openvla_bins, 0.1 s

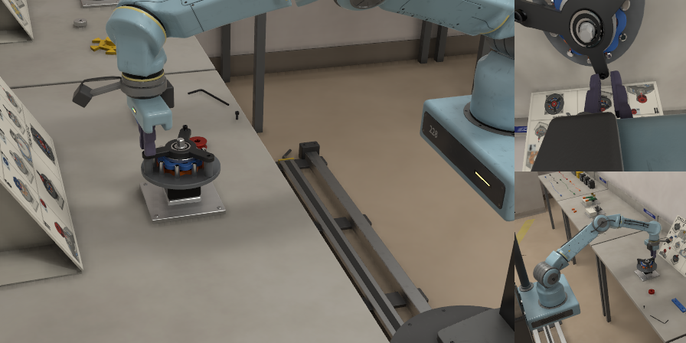R -173 -46 1337, -2 87 50, 38 47 -80, 14. Base. Camera 743, 2 -87 -49

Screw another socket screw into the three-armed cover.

128 127 129 128 126 127 50 128 128 128
